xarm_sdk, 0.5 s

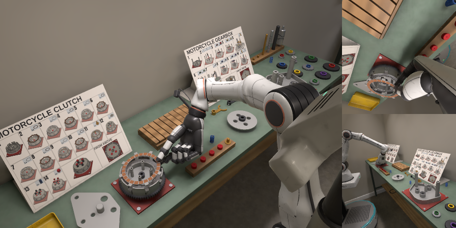R 487 241 954, -39 90 -21, -9 -27 -96, 0, tips 21 58 176, 24 75 178, 9 64 89, -15 61 79, -31 60 72. Base. Camera -196 434 1727, 74 -25 -63, -33 -95 -1
arm.set_servo_cartesian([487.0, 240.6, 954.4, -102.5, 10.6, 21.1])
arm.set_gripper_position(0)
arm.move_thumb(21.5, 58.2, 176.2)
arm.move_index(23.6, 75.3, 178.0)
arm.move_middle(9.4, 64.2, 88.9)
arm.move_ring(-14.7, 60.8, 79.3)
arm.move_little(-31.4, 59.9, 72.3)
base.move(0.0, 0.0, 0.0)

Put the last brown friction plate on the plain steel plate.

arm.set_servo_cartesian([487.0, 240.0, 941.9, -103.1, 9.9, 21.0])
arm.move_thumb(27.0, 88.3, 163.1)
arm.move_index(29.4, 45.0, 163.6)
arm.move_middle(9.3, 64.2, 88.7)
arm.move_ring(-15.0, 61.2, 78.7)
arm.move_little(-30.8, 59.9, 72.5)
base.move(0.1, 0.0, 0.0)
